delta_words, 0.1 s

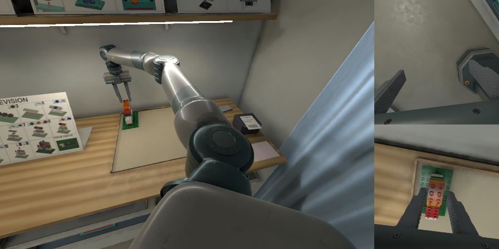R -375 439 725, 0 100 0, 96 0 28, 42. L -567 156 -418, 0 100 0, 30 0 95, 128. Base. Head -72 41. Camera 581, 0 66 75, 100 0 0

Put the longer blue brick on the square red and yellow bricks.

R right 58 up 26 away 3 cw 9 open 4 L near 1 B500500500
